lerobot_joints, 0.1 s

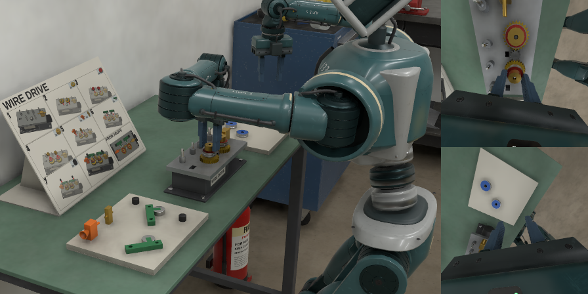R joints 106 73 -94 115 -80 99 -87, 387 -332 186, 0 0 -100, -77 -64 0, 45. L joints 94 18 -96 100 -88 85 159, 418 14 100, 1 0 -100, -98 20 -1, 32. Torso joints 405. Base. Camera -234 1415 791, 37 -83 -41, -91 -42 3
{"right_j1.pos": 106.5, "right_j2.pos": 72.8, "right_j3.pos": -93.7, "right_j4.pos": 115.0, "right_j5.pos": -80.2, "right_j6.pos": 98.7, "right_j7.pos": -86.9, "right_grip.pos": 40, "left_j1.pos": 93.9, "left_j2.pos": 18.1, "left_j3.pos": -95.6, "left_j4.pos": 99.6, "left_j5.pos": -87.6, "left_j6.pos": 85.0, "left_j7.pos": 159.4, "left_grip.pos": 29, "t1.pos": 404.6, "forward.pos": 0.0, "left.pos": 0.0, "turn_left.pos": 0.0}

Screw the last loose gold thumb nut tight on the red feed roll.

{"right_j1.pos": 106.5, "right_j2.pos": 72.8, "right_j3.pos": -93.7, "right_j4.pos": 115.0, "right_j5.pos": -80.2, "right_j6.pos": 98.7, "right_j7.pos": -86.9, "right_grip.pos": 40, "left_j1.pos": 93.9, "left_j2.pos": 18.1, "left_j3.pos": -95.6, "left_j4.pos": 99.5, "left_j5.pos": -87.6, "left_j6.pos": 85.0, "left_j7.pos": 159.4, "left_grip.pos": 0, "t1.pos": 404.6, "forward.pos": 0.0, "left.pos": 0.0, "turn_left.pos": 0.0}
